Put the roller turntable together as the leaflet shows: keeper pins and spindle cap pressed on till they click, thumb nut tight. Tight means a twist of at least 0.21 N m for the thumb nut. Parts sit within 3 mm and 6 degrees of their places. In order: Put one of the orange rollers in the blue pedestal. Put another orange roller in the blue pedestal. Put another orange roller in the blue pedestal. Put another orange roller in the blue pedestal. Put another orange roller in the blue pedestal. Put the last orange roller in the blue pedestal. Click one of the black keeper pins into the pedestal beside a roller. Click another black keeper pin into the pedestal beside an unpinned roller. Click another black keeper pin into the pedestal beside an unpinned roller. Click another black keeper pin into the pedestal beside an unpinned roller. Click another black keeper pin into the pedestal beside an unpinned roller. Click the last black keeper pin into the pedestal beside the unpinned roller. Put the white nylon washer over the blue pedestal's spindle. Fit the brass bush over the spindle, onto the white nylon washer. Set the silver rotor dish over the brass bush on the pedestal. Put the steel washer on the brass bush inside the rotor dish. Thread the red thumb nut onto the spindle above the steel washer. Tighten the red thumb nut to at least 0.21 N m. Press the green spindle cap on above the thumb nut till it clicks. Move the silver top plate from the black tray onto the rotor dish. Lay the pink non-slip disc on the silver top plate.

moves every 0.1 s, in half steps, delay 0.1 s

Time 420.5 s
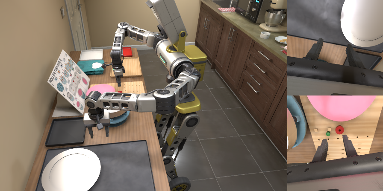C538 R458712551500600500470500595039e466641621 L449696422499600500401499487060e520633409

R501572508500496500500
R500552502
R500526498
hold
hold
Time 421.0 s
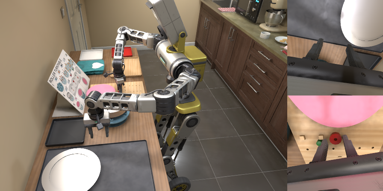C538 R459726553500600500468500595039e465646620 L449696422499600499401499487060e520633409

hold
R498504500
R498508502500500500503
R500510502
R500508500500500500496
R500508500
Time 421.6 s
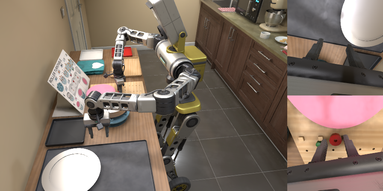C538 R458727553500600500468500595042e465647620 L449696422499600500401499487060e520633409

R500512502
hold
hold
hold
R500512502504500501503
